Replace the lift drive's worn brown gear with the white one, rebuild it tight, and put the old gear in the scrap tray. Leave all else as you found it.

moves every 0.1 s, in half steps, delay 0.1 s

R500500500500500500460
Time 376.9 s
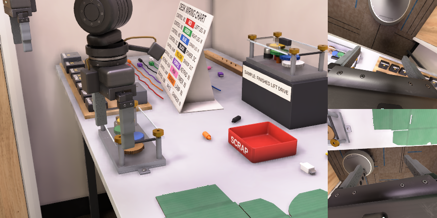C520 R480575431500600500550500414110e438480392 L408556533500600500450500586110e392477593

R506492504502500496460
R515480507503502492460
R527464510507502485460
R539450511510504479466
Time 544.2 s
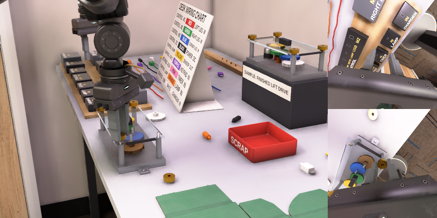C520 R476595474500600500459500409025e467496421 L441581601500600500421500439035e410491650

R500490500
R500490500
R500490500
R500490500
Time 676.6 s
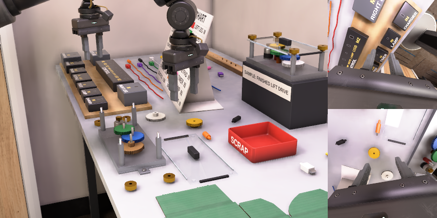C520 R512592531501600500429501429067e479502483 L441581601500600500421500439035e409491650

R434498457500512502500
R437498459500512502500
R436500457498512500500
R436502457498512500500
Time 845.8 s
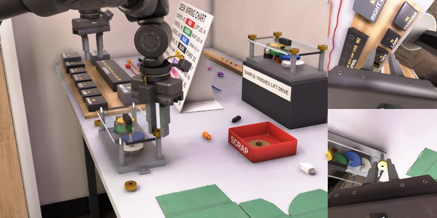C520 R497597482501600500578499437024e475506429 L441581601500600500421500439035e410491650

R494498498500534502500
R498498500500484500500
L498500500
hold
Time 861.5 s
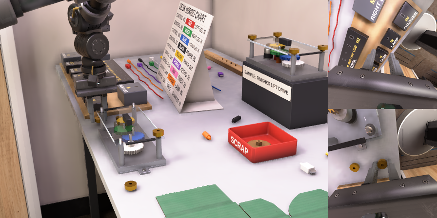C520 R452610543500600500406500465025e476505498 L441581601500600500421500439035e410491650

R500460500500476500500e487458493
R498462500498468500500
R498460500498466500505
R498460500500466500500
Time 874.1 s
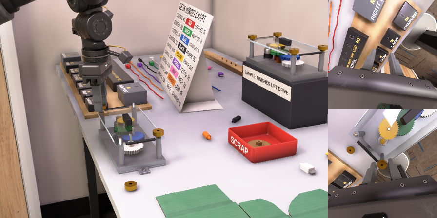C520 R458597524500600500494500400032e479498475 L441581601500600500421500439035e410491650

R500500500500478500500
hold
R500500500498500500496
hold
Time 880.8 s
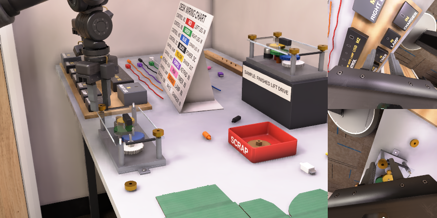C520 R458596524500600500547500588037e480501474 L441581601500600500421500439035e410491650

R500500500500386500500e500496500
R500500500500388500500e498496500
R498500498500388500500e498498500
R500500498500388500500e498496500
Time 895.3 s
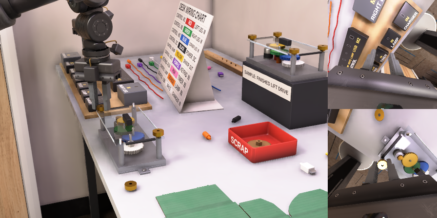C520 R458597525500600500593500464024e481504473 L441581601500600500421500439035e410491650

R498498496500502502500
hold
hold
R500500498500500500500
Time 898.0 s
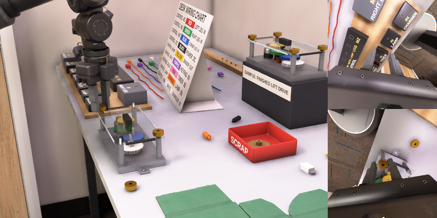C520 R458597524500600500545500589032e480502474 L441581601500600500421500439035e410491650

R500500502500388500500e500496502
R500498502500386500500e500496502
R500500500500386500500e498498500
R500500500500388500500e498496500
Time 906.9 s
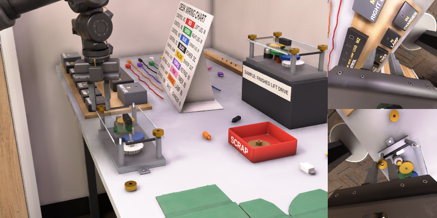C520 R458597524500600500600500504025e481504474 L441581601500600500421500439035e409491650

R500500500500508500500
R500500500500508500500
R500500500500508500500
R500500500500508500500
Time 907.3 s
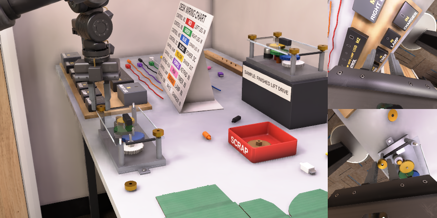C520 R458597524500600500600500499025e481504474 L441581601500600500421500439035e409491650

R500500500500508500500
R500500500500508500500
R500500500500508500500
R500500500500508500500
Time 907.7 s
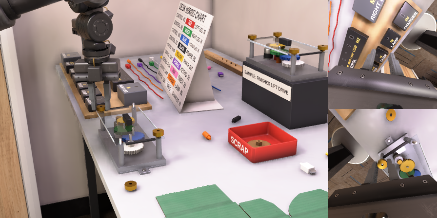C520 R458597524500600500600500495025e481504474 L441581601500600500421500439035e409491650

R500500498500512500500
R500500498500518500500
R500500498500520500500
R500500500500518500500
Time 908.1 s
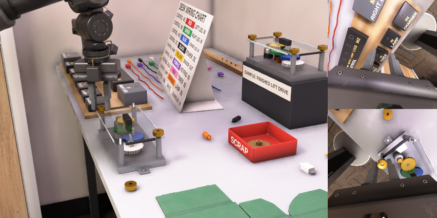C520 R458597524500600500599500486025e481504473 L441581601500600500421500439035e409491650

R500500500500518500500
R500500500500518500500
R500500500500512500500
hold
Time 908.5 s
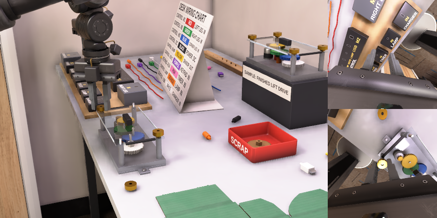C520 R458597524500600500597500475025e481505473 L441581601500600500421500439035e409491650

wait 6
R500502500
hold
hold
R500502500500506498500
R500502500500510498500
R500502500500512500500
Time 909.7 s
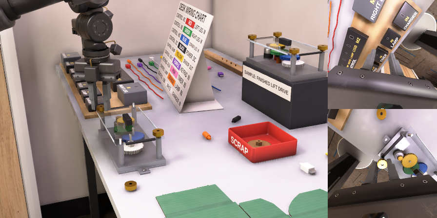C520 R458597524500600500596500472025e481505474 L441581601500600500421500439035e410491650

R500500498500512500500
R500500498500514500500
R500500500500514500500
R500500500500512500500
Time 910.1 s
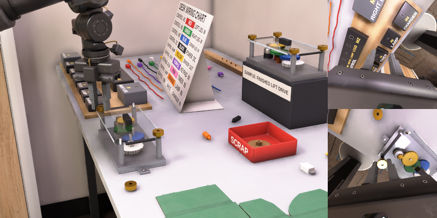C520 R458597524500600500594500465024e481505473 L441581601500600500421500439035e409491650

R500500500500512500500
R500500500500512500500e498494500
R500500500500512500500
hold
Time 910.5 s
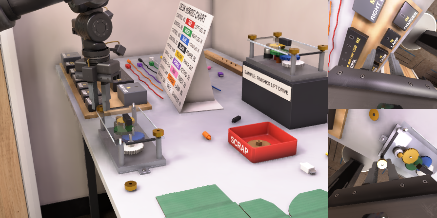C520 R458597524500600500590500456024e481505473 L441581601500600500421500439035e409491650

hold
R500502500500502500500
hold
hold
R500500500500506500500
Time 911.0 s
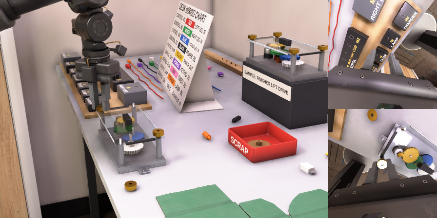C520 R458597524500600500589500453024e481504473 L441581601500600500421500439035e409491650

R500500500500510500500
R500500500500514500500
R500500500500514500500
R500500500500514500500
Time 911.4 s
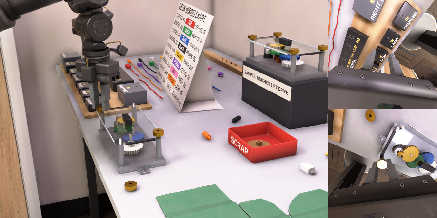C520 R458597524500600500586500448024e481505473 L441581601500600500421500439035e409491650

R500500500500514500500
R500500500500512500500
R500500500500510500500
R500500500500508500500
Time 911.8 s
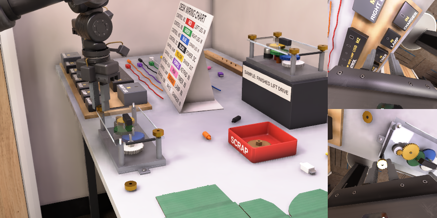C520 R458597524500600500582500442024e481505473 L441581601500600500421500439035e409491650

R500500500500508500500
hold
R500500500500506500500
R500500500500508500500
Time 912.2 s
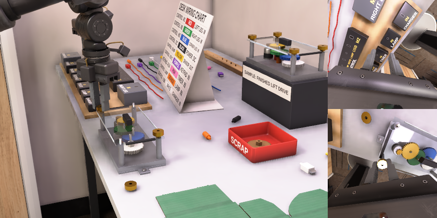C520 R458597524500600500580500440024e481505473 L441581601500600500421500439035e409491650

R500502500500508500500
R500502500500508500500
hold
R500502498500506500500
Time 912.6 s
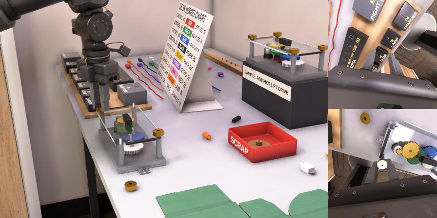C520 R458597524500600500578500437024e481505473 L441581601500600500421500439035e409491650

R500502498500508500500
R500502498500508500500
R500502498500508500500
hold
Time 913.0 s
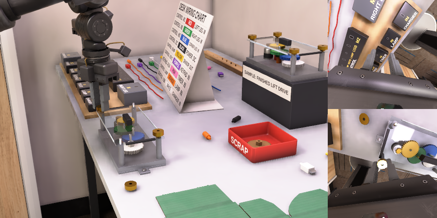C520 R458597524500600500576500435024e481505473 L441581601500600500421500439035e409491650

R500502500500506500500
R500502500500508500500
hold
hold
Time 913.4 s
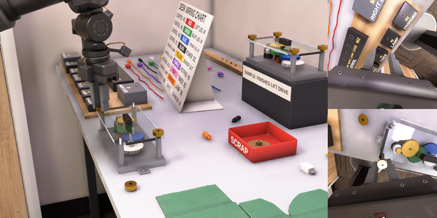C520 R458597524500600500574500433024e481505473 L441581601500600500421500439035e409491650

hold
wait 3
R500502498500502500515
R500502498500502500512
hold
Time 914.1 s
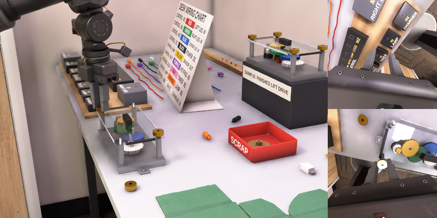C520 R458597524500600500573500432031e481505473 L441581601500600500421500439035e409491650

R500500500
R500490500
R498476500
R500462506500484500500
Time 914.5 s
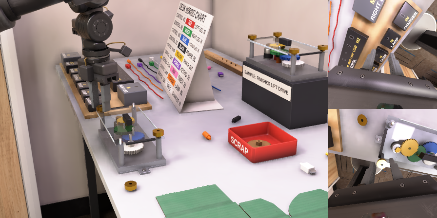C520 R458596524500600500573500432036e481505473 L441581601500600500421500439035e409491650

R505456516500452500500e479440508
R510464519500428500505e477440514
R510482519500420500500e485464513
R505496516500420500500
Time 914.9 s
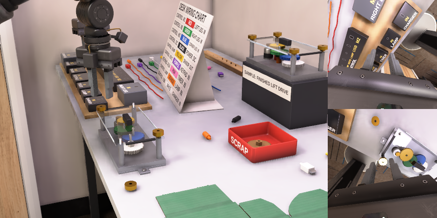C520 R459589527500600500592500462036e478495474 L441581601500600500421500439035e409491650

R507500513500418500500
R507500515500418500497
R507502515500418500500
R507502513500420500500
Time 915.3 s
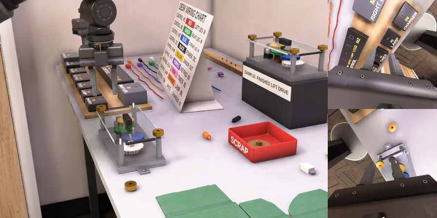C520 R460589530500600500598500519041e477494476 L441581601500600500421500439035e409491650

R507502511500420500500e495492512
R507502513500420500500
R507500513500418498500
R505502514500418500500
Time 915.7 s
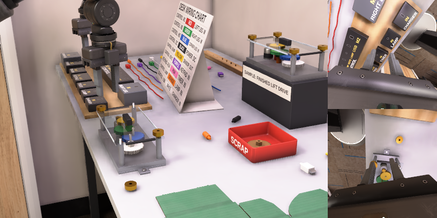C520 R462589533500600499572500569038e476493479 L441581601500600500421500439035e409491650

R505502514502420500500
R507502513502420500500
R507500513500420500500
R507500513500418500500
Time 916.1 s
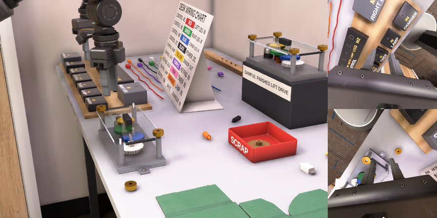C520 R463589536500600500522500597038e476493481 L441581601500600500421500439035e410491650

R507500513500418500500
R507500513500420500500
R507500513500420500500
R507502513500420500500
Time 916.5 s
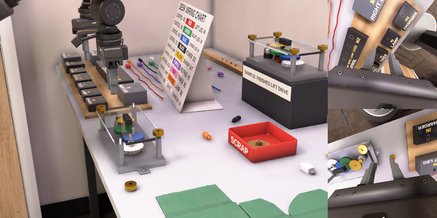C520 R465589538500600500465500594038e475493484 L441581601500600500421500439035e410491650

R507502513500418498500
R507502511500418498500e491488513
R507502511500420500500e491486513
R507500513500420500500e491488513
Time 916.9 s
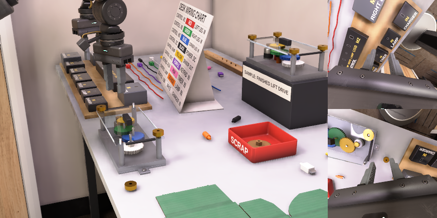C520 R466590541501600500419501559038e474492487 L441581601500600500421500439035e409491650

R507502511500418500500e493490513
R507502513500418500500e491492513
R507504513500422500500e491494515
R508518519500430500500e496506522
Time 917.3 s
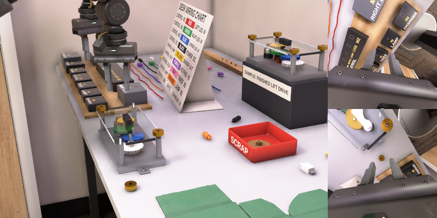C520 R468590544501600500400501505038e472489490 L441581601500600500421500439035e410491650

R512542525500442500500e503524534
R512562525500460500500e507542538
R510572519500476500500e510550531
R505566512502488500500e512548523
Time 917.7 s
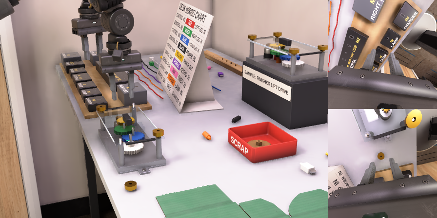C520 R470600549500600500405500469038e472494496 L441581601500600500421500439035e410491650

R502552504e509538513
R502532498
R500516498500500500500
hold
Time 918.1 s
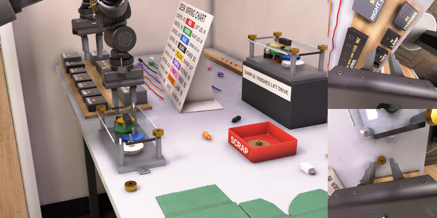C520 R470610549500600500406500466038e474502500 L441581601500600500421500439035e409491650

hold
hold
R500502500
R500508500
R500512500
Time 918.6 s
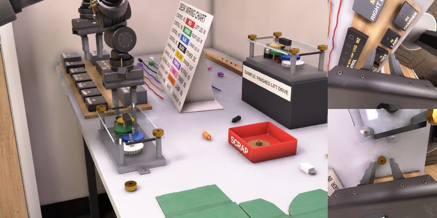C520 R470610549500600500406500466038e474502500 L441581601500600500421500439035e409491650

R500516500
R500518500
R500518500
R500514500
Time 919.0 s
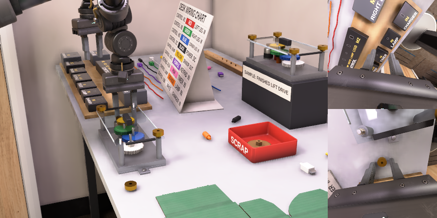C520 R470613549500600500406500466038e474505500 L441581601500600500421500439035e409491650

R500510500
hold
hold
R500500500500500500495
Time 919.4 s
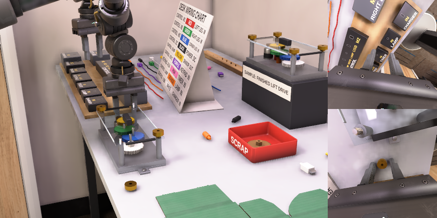C520 R471615550500600500406500466038e475507501 L441581601500600500421500439035e409491650

hold
R500500500500500500495
hold
R498500500500500500495
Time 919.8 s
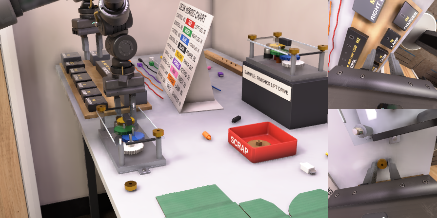C520 R471615550500600500406500466029e475507501 L441581601500600500421500439035e409491650

hold
R500500500500500500495
hold
R500500498500500500495
hold
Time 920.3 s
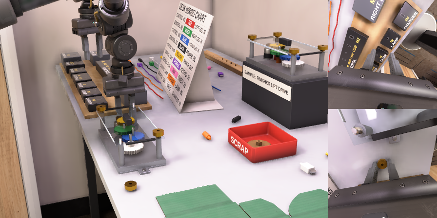C520 R471615550500600500406500466025e475507501 L441581601500600500421500439035e409491650

hold
hold
R500490500
R498480500
R498466500
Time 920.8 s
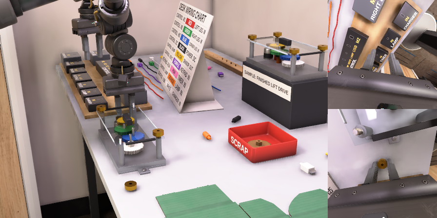C520 R471614550500600500406500466025e475506501 L441581601500600500421500439035e409491650

R500458500500498500500
R500454500500488500500
R500454500500476500500
R500456500500468500500
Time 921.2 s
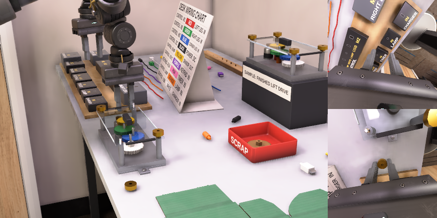C520 R470606549501600500408501460025e473500499 L441581601500600500421500439035e409491650

R500458500500468500500
R500460500500468500500
R500462498500466500500
R504462494498466500500
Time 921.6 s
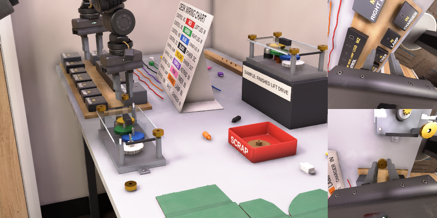C520 R470597550501600501420501440025e471493497 L441581601500600500421500439035e409491650

R505464488498468500500e487464487
R507464483500468502500e488464481
R508468479500466502500
R508480479500466500500
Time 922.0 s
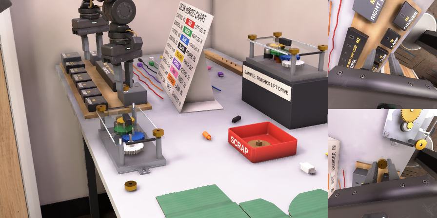C520 R471590547500600500437500423025e468486495 L441581601500600500421500439035e409491650

R508490479500468500500
R508496477500468500500
R510496477500468500500
R510496477500466500500
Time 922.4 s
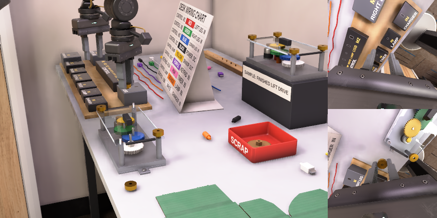C520 R473588542500600500457500410025e468482490 L441581601500600500421500439035e409491650

R510498477500466500500e506500479
R510498475500468500500e512508475
R510498475498468500500e510506475
R510498475500470500500e504498480
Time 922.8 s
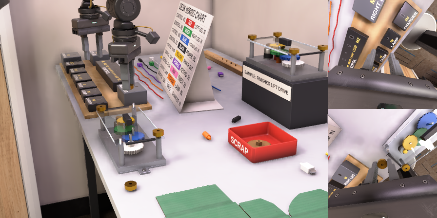C520 R476587538500600500479500402025e469482486 L441581601500600500421500439035e410491650

R510500477500474500500e501494482
R510502477500484500500e503498482
R508504479
R505502488500498500500
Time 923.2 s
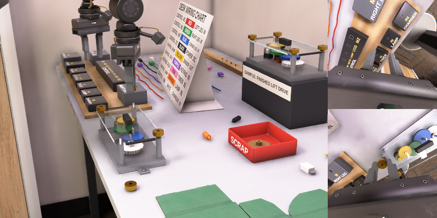C520 R478587533500600500495500400025e470482482 L441581601500600500421500439035e410491650

hold
hold
hold
R500500500
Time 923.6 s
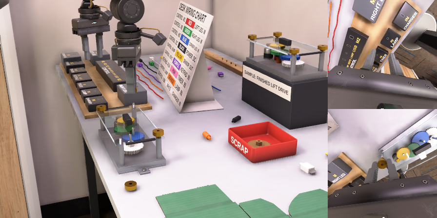C520 R478588532500600500495500400025e470482480 L441581601500600500421500439035e410491650

hold
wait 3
R500504500
R500508502
R500512502
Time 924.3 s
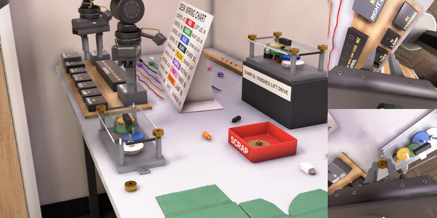C520 R478588532500600500495500400025e470482480 L441581601500600500421500439035e410491650

R500512500
R500510500
R500510498
R498510498
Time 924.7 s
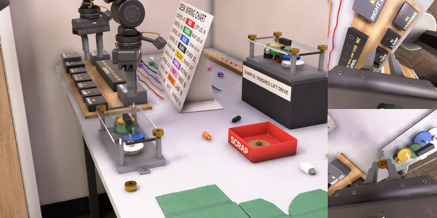C520 R478590532500600500495500400025e471484481 L441581601500600500421500439035e410491650

R498512500
R498512500
R500512500
R500510500
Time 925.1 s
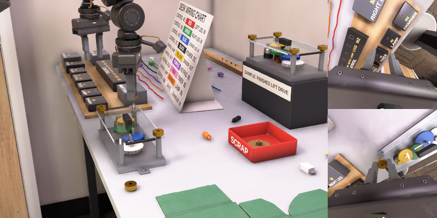C520 R478593532500600500495500400025e472486482 L441581601500600500421500439035e410491650

R500508502
R500506502
R500506500
R500508500
